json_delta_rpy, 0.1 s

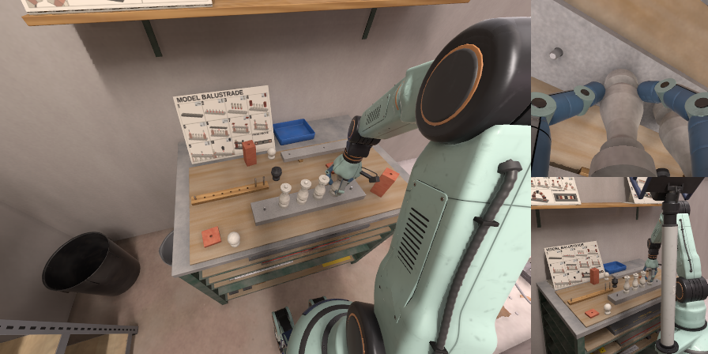R 393 -177 89, 0 0 -100, -2 100 0, 35, tips 0 -23 147, 22 14 146, -23 14 147. Base. Head -14 50. Camera 47 192 646, 62 -16 -77, -24 -97 0

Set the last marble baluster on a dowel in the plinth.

{"arm": {"grip": 0.28, "thumb": {"thumb_x": 0.0, "thumb_y": -2.7, "thumb_z": 0.2}, "index": {"index_x": 1.3, "index_y": 1.3, "index_z": 0.2}, "middle": {"middle_x": -1.5, "middle_y": 1.2, "middle_z": 0.3}}}
